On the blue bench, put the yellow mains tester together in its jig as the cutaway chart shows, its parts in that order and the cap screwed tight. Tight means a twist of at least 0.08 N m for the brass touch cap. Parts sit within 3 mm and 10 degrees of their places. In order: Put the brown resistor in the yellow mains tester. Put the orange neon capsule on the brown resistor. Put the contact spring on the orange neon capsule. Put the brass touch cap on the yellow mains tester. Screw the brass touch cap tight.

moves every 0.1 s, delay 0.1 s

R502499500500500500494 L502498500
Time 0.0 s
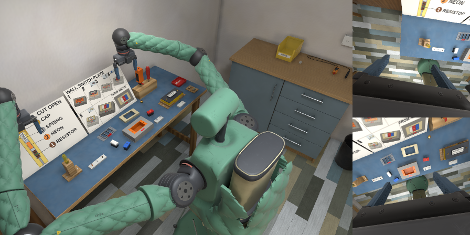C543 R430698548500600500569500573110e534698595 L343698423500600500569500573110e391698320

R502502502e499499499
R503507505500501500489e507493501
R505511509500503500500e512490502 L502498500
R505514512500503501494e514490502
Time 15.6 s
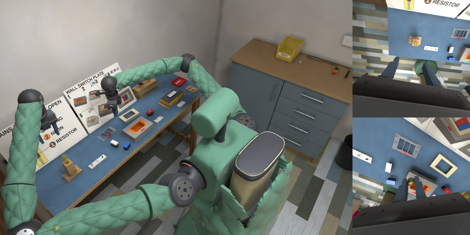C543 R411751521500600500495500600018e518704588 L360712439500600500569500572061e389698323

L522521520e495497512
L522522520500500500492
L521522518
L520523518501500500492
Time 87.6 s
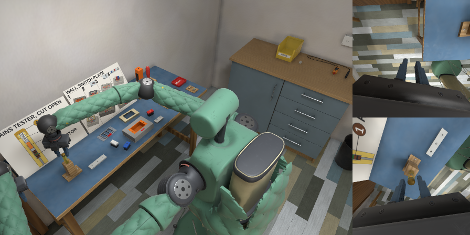C543 R359750445499600500598501519032e463700518 L333753383500600500581500559020e410735289

R501499500500448500500
R501498500500448500500
R502498500500447500500
R502499500500448500500
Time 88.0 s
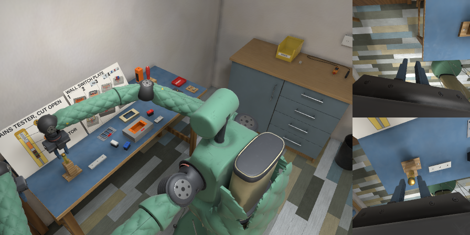C543 R359750445499600500556501583032e462704519 L333754383500600500581500559020e410735289

R502499500500448500500
R502498500501448500500
R502498500501451500500
R502498500500471500500
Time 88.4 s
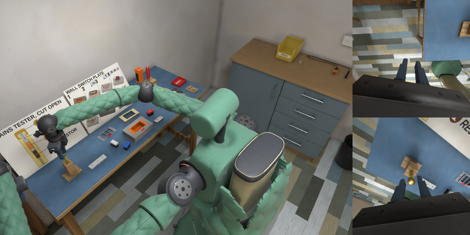C543 R359751445500600500481500598032e462706519 L333753383500600500581500559020e410735289

R502498500500490500500
hold
hold
hold
R501499500500500500494
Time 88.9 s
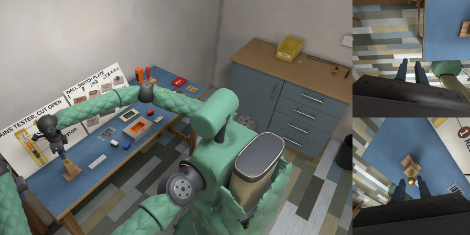C543 R359750445500600500464500593032e462707519 L333753383500600500581500559020e410735289

hold
hold
hold
R502498501500500500494
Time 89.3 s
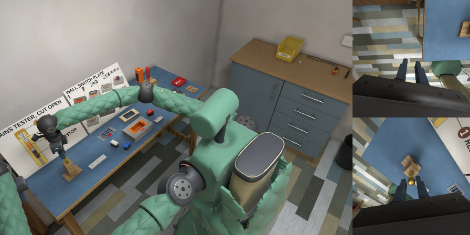C543 R359751445500600500464500593026e462707519 L333754383500600500581500559020e410735289

hold
R501498500500500501494
hold
R502499500
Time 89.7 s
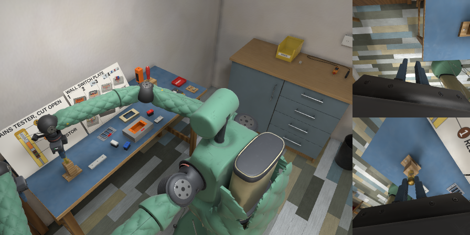C543 R359751445500600500464500593018e462707519 L333753383500600500581500559020e410735289

hold
R502499500500500500494
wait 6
R501499500500508500500
R501499500500517500500
R501499500500523500500
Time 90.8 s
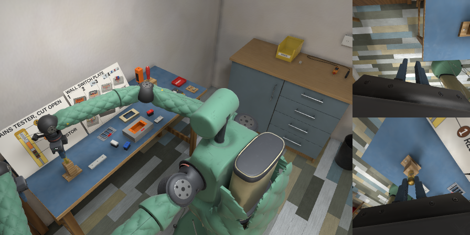C543 R359751445500600500468500595018e462707519 L333753383500600500581500559020e410735289

R502499500499528500500
R502499500499530500500
R502499500500531500500
R502499499500531501500
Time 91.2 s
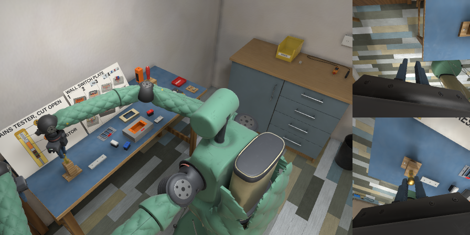C543 R359751445500600500507500600018e462706519 L333753383500600500581500559020e410735289

R501498500500531501500
R501498500500530500500
R501498500500530500500e497498490
R502499500500531501500 Le497501503
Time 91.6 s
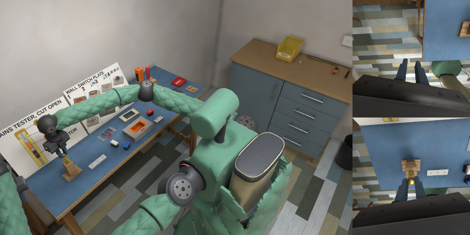C543 R359751445500600500551500586018e462704519 L333754383500600500581500559020e410735289

R502499500500530501500
R501499501500529500500
R501499500499530500500
R502499500500531501500
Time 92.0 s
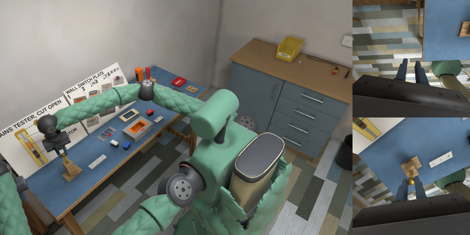C543 R359751445500600500584500554018e463703518 L333753383500600500581500559020e409736289

R501499500500528501500
R501499500500517500500
hold
hold
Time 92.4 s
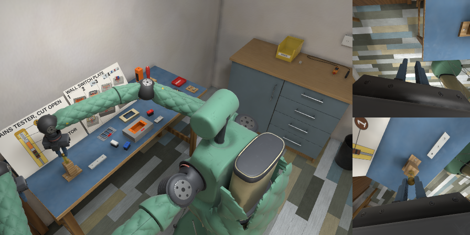C543 R359751445500600500598500518018e463701518 L333753383500600500581500559020e409736289

hold
hold
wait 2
R502499500500508501500
R502499500500516501500
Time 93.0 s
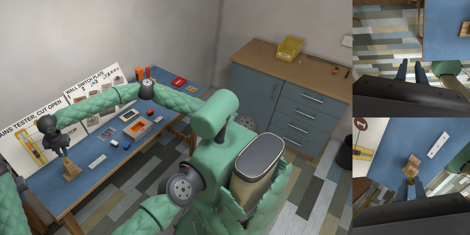C543 R359751445500600500599500516018e463701518 L333753383500600500581500559020e409736289

R501499501500523500500e496499491
R501499501500528500500 Le497498503
R502499500500530501500
R502499500500530501500
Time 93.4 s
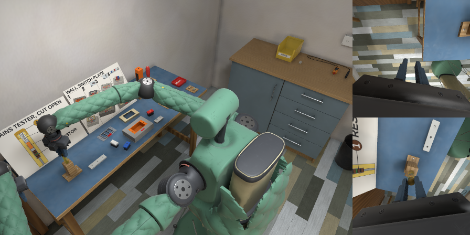C543 R359751445499600500598501479018e463699518 L334754383500600500581500559020e410735289

R501499500500530500500
R502499500500530500500
R502499500500530500500
R502499500500531501500e497497491
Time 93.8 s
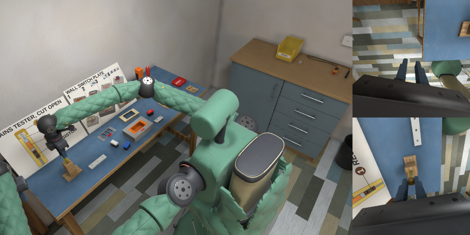C543 R359751445500600501578501437018e464697518 L333753383500600500581500559020e409736289

R502499500500530501500
R502499500500531500500
R502499500500531500500
R502499500500531500500
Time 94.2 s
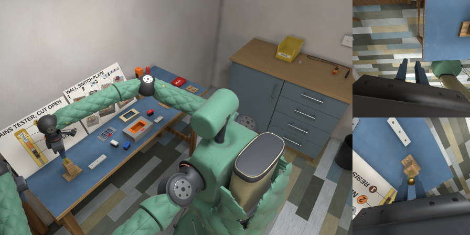C543 R359751445499600501541501409018e464694517 L333754383500600500581500559020e410735289

R502499500500530500500
R501499500500528500500
R501499500500517500500
hold
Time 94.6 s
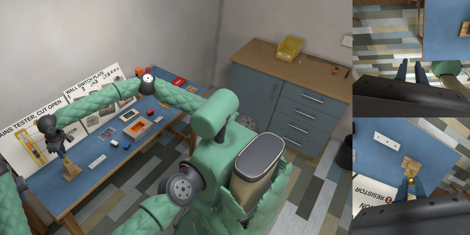C543 R359751445500600501500501400018e465691516 L333753383500600500581500559020e410735289

hold
hold
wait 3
R502499500500508501500
R502499500500517501500
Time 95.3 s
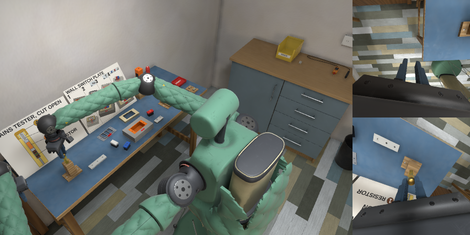C543 R359751445500600501499501400018e465691516 L333753383500600500581500559020e410735289

R501500500500524500500
R501500500500530500500
R501500500500533500500
R501500500500534500500
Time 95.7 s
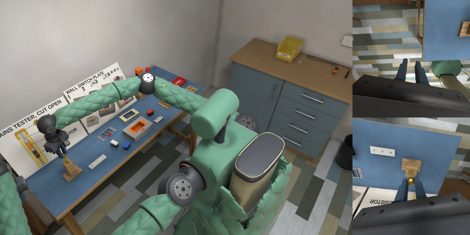C543 R359751445500600501465501406018e465689515 L334753383500600500581500559020e410735289

R502499500500534500500
R502499500500533501500
R502499500500533501500
R502499500500534500500
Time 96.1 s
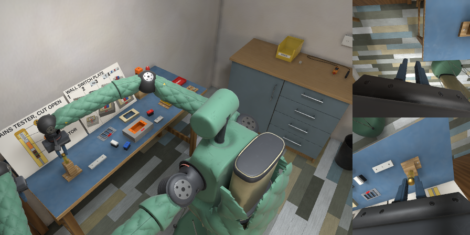C543 R359751445500600501424501435018e466686514 L333754383500600500581500559020e410735289

R501499500500533500500
R501499500500533500500
R502499500500533501500e497497487
R502499500500533501500
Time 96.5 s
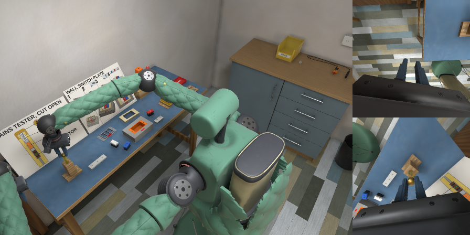C543 R359751445501600501402501481018e467682511 L333753383500600500581500559020e410735289

R502499500500532500500
R501499500499533500500
R501499500499533500500
R502499500500531500500
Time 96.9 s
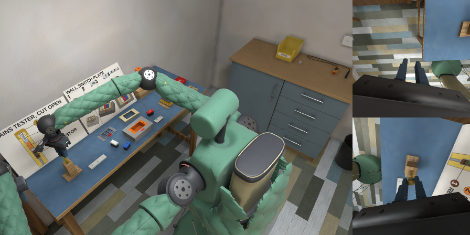C543 R359751445500600500405500531018e468677509 L333754383500600500581500559020e410735289

R502499500500520501500
hold
hold
hold
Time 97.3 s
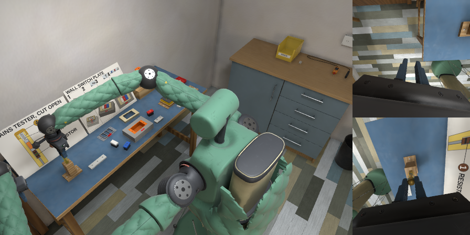C543 R359751445500600500418500558018e469675507 L333753383500600500581500559020e410735289

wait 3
R501499500500500500514
R501499500500500500513
hold
hold
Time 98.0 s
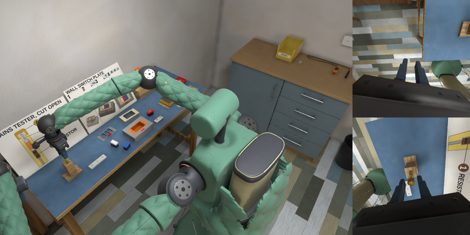C543 R359751445500600500418500557031e469675507 L333753383500600500581500559020e410735289

hold
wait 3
R502498500500492500500
R502498500500482500500
R502498500500468500500
